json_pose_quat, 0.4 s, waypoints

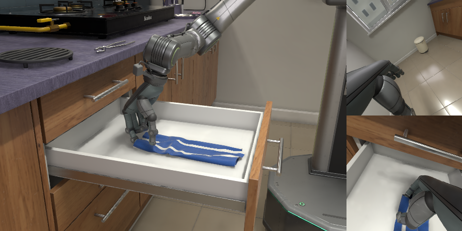R 533 -620 598, 27 32 -91, -25 -89 -39, 20, tips 18 29 148, 18 82 149, 8 52 89, -12 48 78, -26 47 71. L 729 265 913, 0 0 -100, -100 0 0, 114, tips 18 13 147, 25 -124 148, 5 -125 149, -15 -125 145, -33 -123 122. Camera 1328 -280 998, -89 -29 -35, -31 95 1
{"right": {"position": [0.533, -0.620, 0.598], "rotation": [0.183, -0.965, 0.152, -0.112], "gripper": 0.020, "thumb": [0.018, 0.029, 0.148], "index": [0.018, 0.082, 0.149], "middle": [0.008, 0.052, 0.089], "ring": [-0.012, 0.048, 0.078], "little": [-0.026, 0.047, 0.071]}, "left": {"position": [0.729, 0.265, 0.913], "rotation": [0.000, -0.707, 0.707, 0.001], "gripper": 0.114, "thumb": [0.018, 0.013, 0.147], "index": [0.025, -0.124, 0.148], "middle": [0.005, -0.125, 0.149], "ring": [-0.015, -0.125, 0.145], "little": [-0.033, -0.123, 0.122]}}

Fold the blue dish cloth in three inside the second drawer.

{"right": {"position": [0.532, -0.608, 0.605], "rotation": [0.211, -0.959, 0.155, -0.114], "thumb": [0.018, 0.030, 0.148], "index": [0.017, 0.082, 0.149], "middle": [0.007, 0.052, 0.089], "little": [-0.025, 0.047, 0.071]}}
